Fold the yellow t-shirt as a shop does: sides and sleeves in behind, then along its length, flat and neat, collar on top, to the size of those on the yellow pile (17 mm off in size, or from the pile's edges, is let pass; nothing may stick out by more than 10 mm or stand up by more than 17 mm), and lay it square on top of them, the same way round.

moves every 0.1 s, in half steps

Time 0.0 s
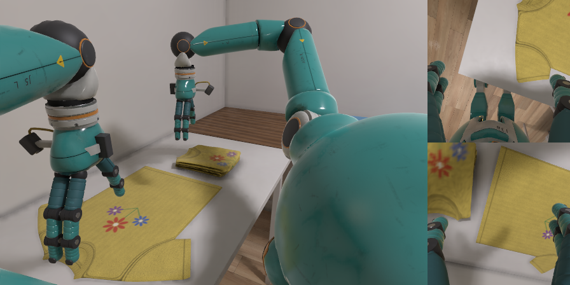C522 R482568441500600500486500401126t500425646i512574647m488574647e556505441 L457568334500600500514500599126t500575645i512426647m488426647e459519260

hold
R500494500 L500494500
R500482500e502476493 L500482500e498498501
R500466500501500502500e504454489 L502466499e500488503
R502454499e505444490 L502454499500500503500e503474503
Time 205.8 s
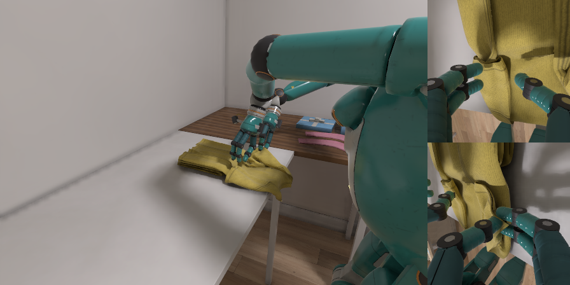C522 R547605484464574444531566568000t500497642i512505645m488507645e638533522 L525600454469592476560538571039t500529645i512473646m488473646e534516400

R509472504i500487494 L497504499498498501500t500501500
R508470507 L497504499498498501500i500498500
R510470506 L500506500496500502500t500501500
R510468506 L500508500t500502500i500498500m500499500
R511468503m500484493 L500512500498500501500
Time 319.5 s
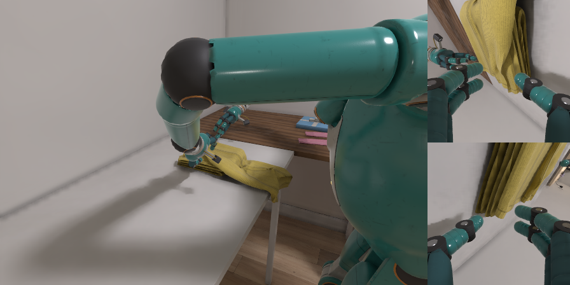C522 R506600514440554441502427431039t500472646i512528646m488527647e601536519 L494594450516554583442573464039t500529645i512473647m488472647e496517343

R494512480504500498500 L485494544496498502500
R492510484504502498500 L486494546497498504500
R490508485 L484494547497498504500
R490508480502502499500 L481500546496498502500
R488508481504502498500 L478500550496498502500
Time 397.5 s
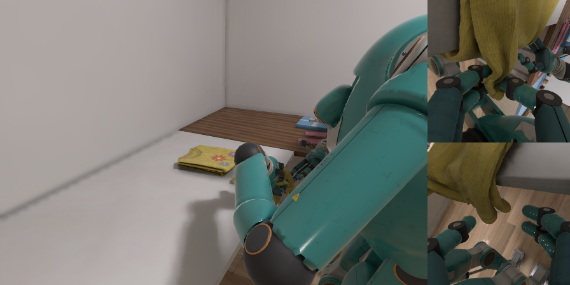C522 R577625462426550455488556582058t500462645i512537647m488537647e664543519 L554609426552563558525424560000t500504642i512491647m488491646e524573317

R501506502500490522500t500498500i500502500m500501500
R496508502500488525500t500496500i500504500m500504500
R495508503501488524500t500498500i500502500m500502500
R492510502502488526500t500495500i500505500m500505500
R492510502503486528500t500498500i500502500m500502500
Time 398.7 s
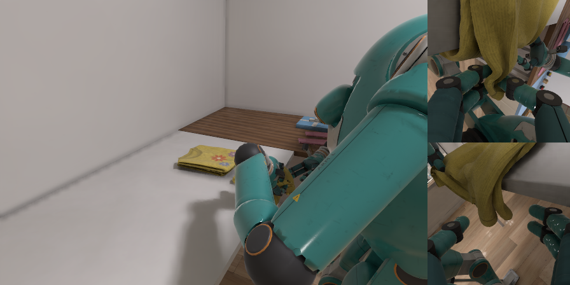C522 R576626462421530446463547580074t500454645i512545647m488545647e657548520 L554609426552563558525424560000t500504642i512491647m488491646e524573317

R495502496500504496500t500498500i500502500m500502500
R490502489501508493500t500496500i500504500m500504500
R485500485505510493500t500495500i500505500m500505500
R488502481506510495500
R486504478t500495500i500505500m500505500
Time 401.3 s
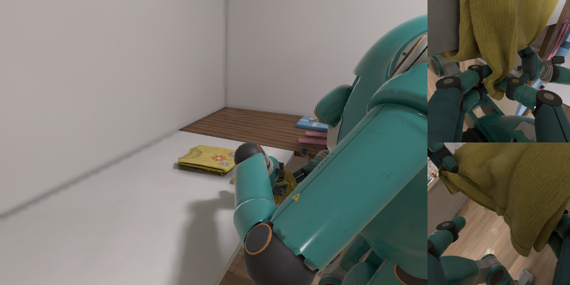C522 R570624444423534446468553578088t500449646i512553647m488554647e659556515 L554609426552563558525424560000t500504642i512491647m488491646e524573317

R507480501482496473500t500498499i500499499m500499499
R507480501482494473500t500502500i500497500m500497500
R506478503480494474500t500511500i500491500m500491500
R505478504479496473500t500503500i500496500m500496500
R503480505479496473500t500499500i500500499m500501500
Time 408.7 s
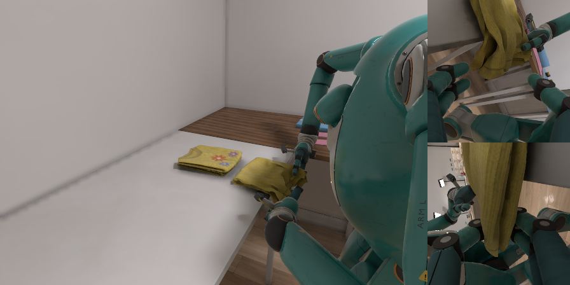C522 R572615451456535417514594531002t500487647i512506648m488506648e619529526 L553617412528529591559420507076t500547646i512454647m488454647e559579290

L500524513514502522500t500513500i500486500m500486500
L503516510t500513500
L502504504503500505500m500492499
hold
Lt500501500
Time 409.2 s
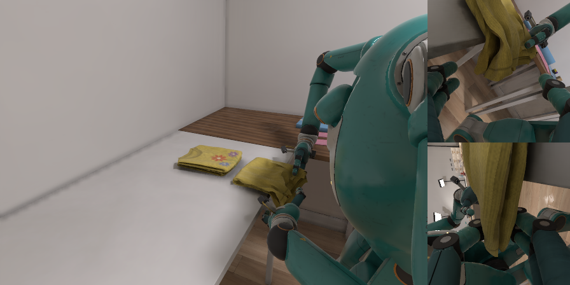C522 R572615451456535417514594531002t500487647i512506648m488506648e619529526 L554620414526526593567426502102t500560646i512441647m488441647e564583292

hold
hold
L501494497498500501500t500496500i500503500m500504500
L501488493499498503500t500494500
L501486493500498504500t500496500i500502500
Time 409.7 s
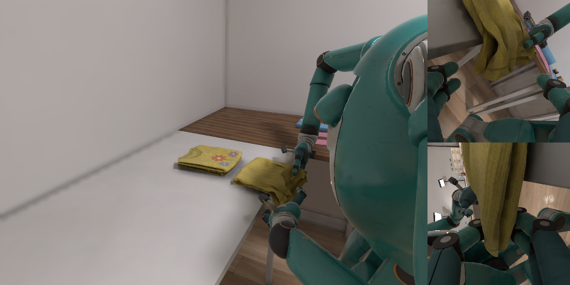C522 R572615451456535417514594531002t500487647i512506648m488506648e619529526 L554619413525527593568427503098t500558646i512442647m488443646e563582291

L502484495498498505500t500493500i500508500m500509500
L503482496497496504500t500491500i500510500m500505500
L502480499497496504500i500511500m500508500
L502478504494496501500t500493500i500511500m500505500
L498474510492496497500t500495500i500504500m500509500
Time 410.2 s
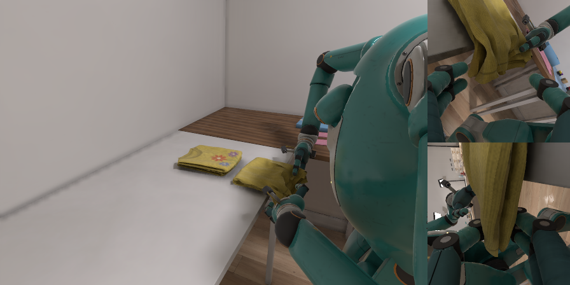C522 R572615451456535417514594531002t500487647i512506648m488506648e619529526 L554613413521531593570429508076t500547646i512456647m488452646e560578288

L498476513495498494500t500495500i500504500m500505500
L501480515495500491500t500494500i500505500m500505500e475498508
L505486518494500488500t500494500m500505500e478502514
L507488521492500484500t500498500m500505500
R500500500 L505488522491500482500t500497499i500503499m500503500
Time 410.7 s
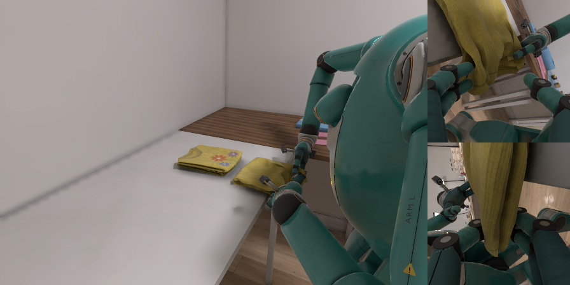C522 R572615451456535417514594532002t500487647i512506648m488506648e619528526 L555609417523534591563423512063t500540646i512460647m488459646e554578291

L503490523490500480500t500492499i500507499m500507500
L502490521491500482500t500498500i500502500m500502500
L504490521492500484500t500501500i500499500m500501500
L503490519493500486500
L504492516493500486500i500498500
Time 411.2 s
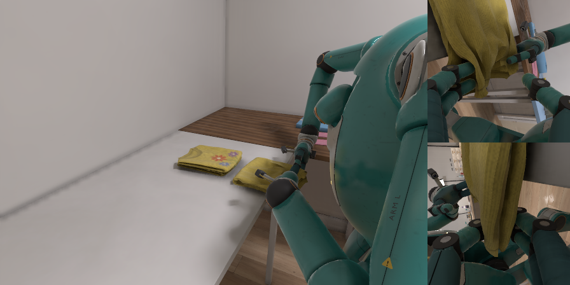C522 R572615451456535417514594531002t500487647i512506648m488506648e619529526 L556606422529537588550416519059t500538645i512463646m488463646e551581297

L504492516494500488500m500499500
L503494514494500488500
L503494514494500489500
L504494512495500491500
L501494506
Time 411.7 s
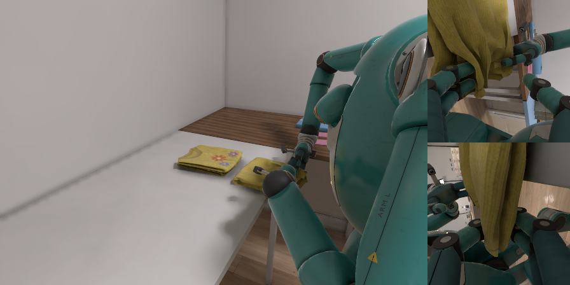C522 R572615451456535417514594531002t500487647i512506648m488506648e619529526 L557605426533539586540412525060t500539645i512462646m488462646e549583302

hold
L500500500
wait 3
L502498504499500498500
L504496507
L506494511498500496500
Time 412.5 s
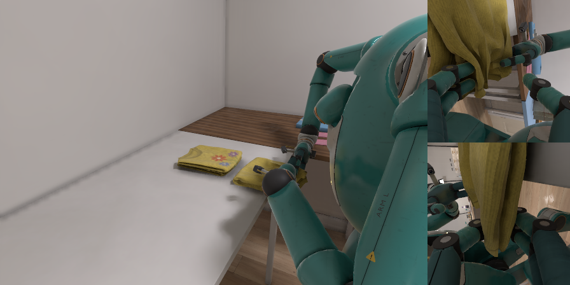C522 R572615451456535417514594531002t500487647i512506648m488506648e619529526 L557604427534539586540412525060t500539645i512462646m488462646e549584303

L505494513498500496500
L506494515498500496500
L508494516498500496500
L508496516498500496500
L507498514498500496500
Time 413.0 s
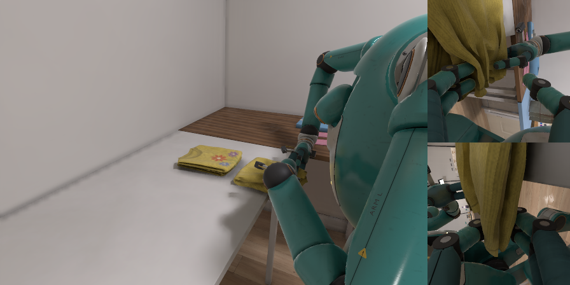C522 R572615451456535417514594531002t500487647i512506648m488506648e619529526 L559603431535540585537411526060t500539645i512462646m488462646e549586308

L506498512498500496500
L506496511498500496500
hold
L501500502
hold
hold
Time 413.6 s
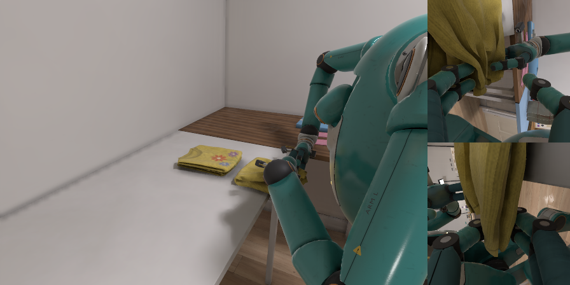C522 R572615451456535417514594531002t500487647i512506648m488506648e619529526 L560602433536540584535410528060t500539645i512462646m488462646e549587310

L496498493
L492498484
L491500478
L487500475501500502500
L486500473
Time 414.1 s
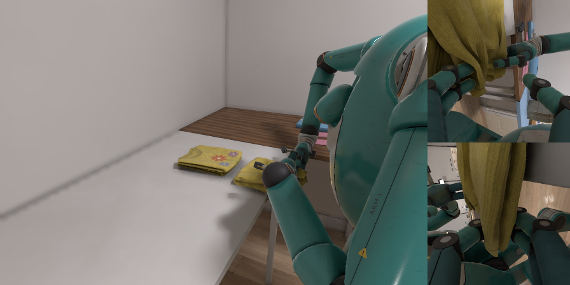C522 R572615451456535417514594531002t500487647i512506648m488506648e619529526 L558602429536540585535410527060t500539645i512462646m488462646e548585306

L485502472501500502500
L484504470502500504500
L484502470505500504500t500502500i500498500m500498500
L485504467505500506500
L487508466506500508500t500504500i500496500m500496500
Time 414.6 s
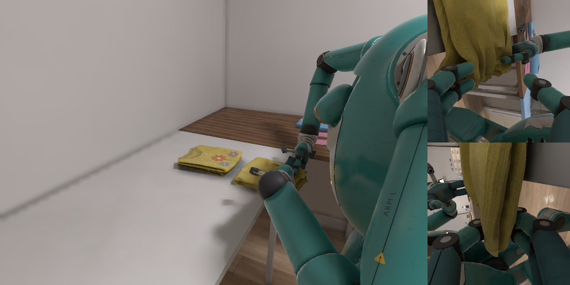C522 R572615451456535417514594531002t500487647i512506648m488506648e619529526 L555602422534539585538411525061t500540645i512461646m488461646e548580297

L491508469507502510500
L494510471508502511500t500504500i500496500m500496500
L498514474510500515500t500505500i500495500m500495500
L501520477513500516500t500504500
L503528480514502518500t500506500i500493500m500493500
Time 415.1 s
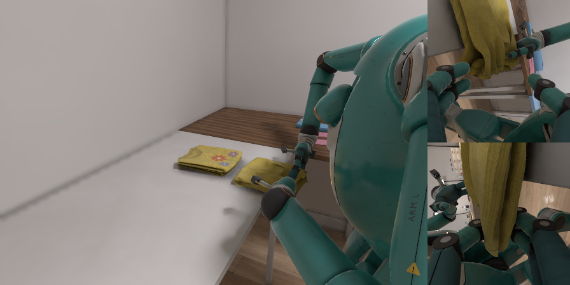C522 R572615451456535417514594531002t500487647i512506648m488506648e619529526 L553606413530535589549414517073t500546645i512456646m488456646e553576289

L502530483513502520500t500503500i500496500m500496500
L503528489512502519500t500507500i500493500m500493500
L502528495512502514500t500503500i500497500m500497500
L503526501510502511500t500506500i500494500m500494500
L502526504507502510500t500502500i500498500m500498500
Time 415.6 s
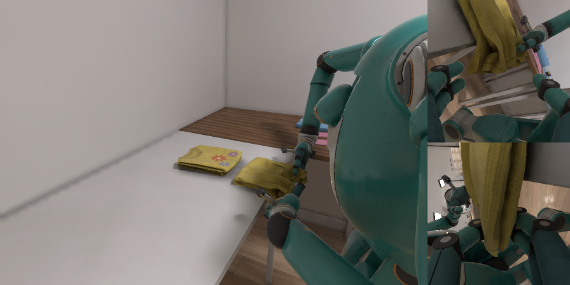C522 R572615451456535417514594531002t500487647i512506648m488506648e619529526 L553614411527529592561421506087t500552645i512449647m488449647e562579289

L501524506507502510500t500505500i500495500m500495500
L502524508506500508500t500502500i500498500m500498500
L502522508504500507500t500505500i500495500m500495500
L501518506503502505500
L500510504
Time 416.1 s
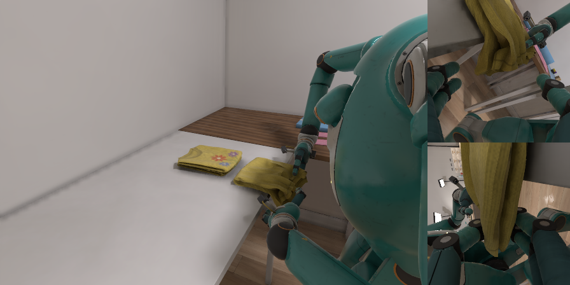C522 R572615451456535417514594531002t500487647i512506648m488506648e619529526 L554619413527526593567426501098t500558645i512443647m488443647e567583292

hold
hold
hold
L500502504501500502500
L500504509t500501500i500499500m500499500
L502506512502500504500
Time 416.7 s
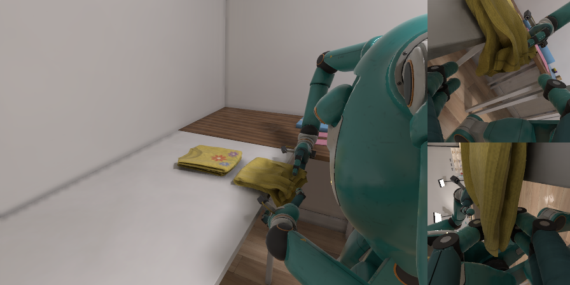C522 R572615451456535417514594531002t500487647i512506648m488506648e619529526 L554620414527525593567426501100t500559645i512442647m488442647e567584294

L504506516502500504500
L505506518502500504500
L507504519
L508502520501500502500
L509502522i500499500m500499500
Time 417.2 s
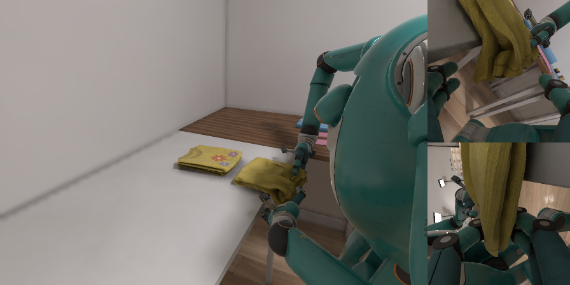C522 R572615451456535417514594531002t500487647i512506648m488506648e619529526 L555622418526525593569428500101t500560645i512442647m488442647e567587297

L510502524501500502500
L511500526
L513498525
L515498524
L513492520498500496500
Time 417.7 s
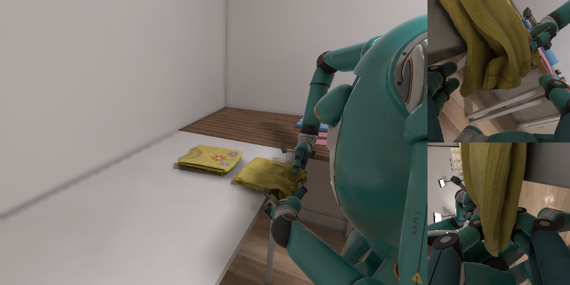C522 R572615451456535417514594531002t500487647i512506648m488506648e619529526 L558622425526524593570429499102t500560645i512441647m488441647e567589302

L512486519496498493500t500499500
L508482511494498489500t500495500i500503500m500502500
L506480503493500486500t500497500m500503500
L503478501491502482500t500496500
L500480500489500479500t500491501i500507501m500507501
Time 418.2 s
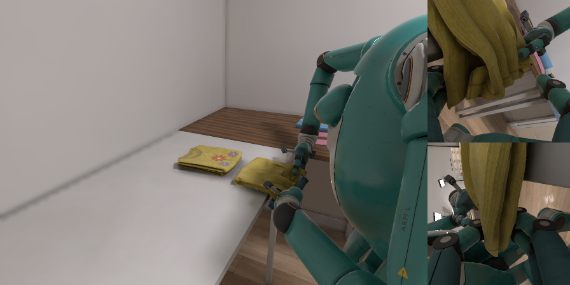C522 R572615451456535417514594531002t500487647i512506648m488506648e619529526 L561617428528527592562421504096t500557645i512443647m488443647e562588303

L498482501489500479500t500500501i500501500m500501500
L497482499488500477500t500494501i500506501m500506501
L496482500488500477500t500502499i500501499m500501499
L496486500486500478500t500499499i500503499m500503499
L495486503487500480500t500499499i500503499m500503499
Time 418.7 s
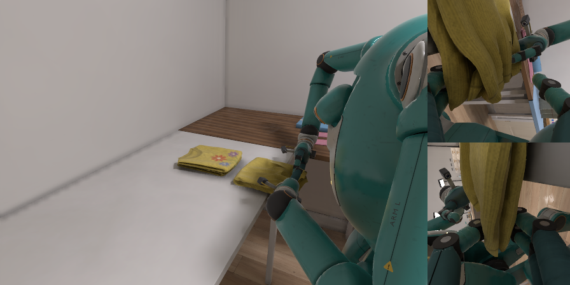C522 R572615451456535417514594531002t500487647i512506648m488506648e619529526 L560612428534531589544411514087t500553646i512448647m488448647e557587303

L493486504488500481500t500497500i500505500m500505500
L493488504490500480500t500497500m500505500
L492490502491500482500t500497500i500505500m500505500
L492490502492500484500t500497500i500504500m500504500
L490490503492500484500t500497500i500504500m500504500
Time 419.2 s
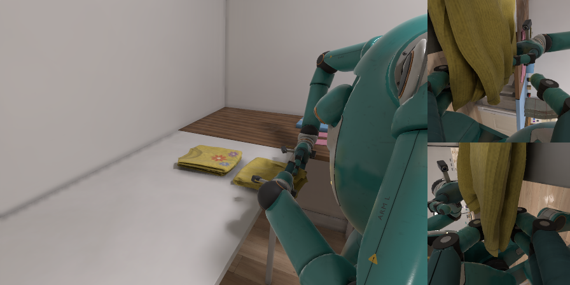C522 R572615451456535417514594531002t500487647i512506648m488506648e619529526 L558609428540534585529407523078t500549645i512454646m488454646e552586306

L492492502493500486500t500497500i500503500
L494494501494500489500t500497500
Lt500497500
L500498500499500498500t500497500i500504500m500504500
Lt500499500i500501500m500501500
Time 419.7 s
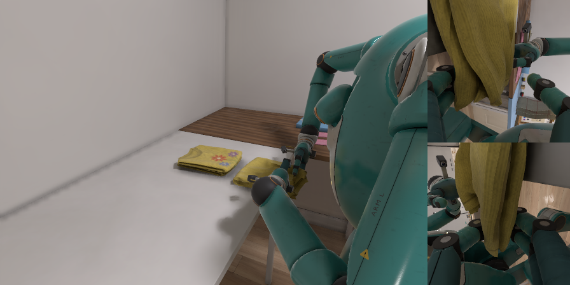C522 R572615451456535417514594531002t500487647i512506648m488506648e619529526 L557608429542534584521406527071t500545645i512457646m488457646e549586307

hold
Lm500499500
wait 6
Lt500499500i500501500m500501500
L499502498504500498500t500497500i500502500m500502500
L495504496506500495500t500493500i500505500m500505500
L495506494508500494500t500498500i500502500m500502500
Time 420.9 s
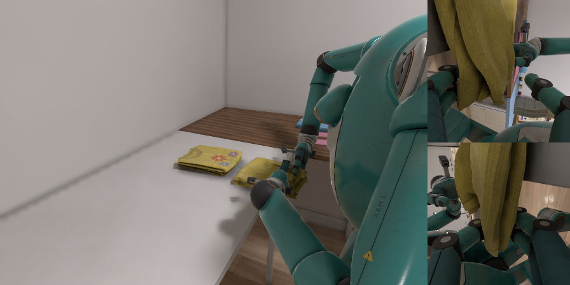C522 R572615451456535417514594531002t500487647i512506648m488506648e619529526 L557608428543530585518405525064t500541646i512460647m488460646e550586306

L496506493509500495500t500492499i500507499m500507499
L497508495507500496500t500497500i500503500m500503500
L497510495506500495500t500495500i500504500m500504500
L496510493504500495500t500488498i500509499m500509499
L496512493503500496500t500493500i500507500m500507500
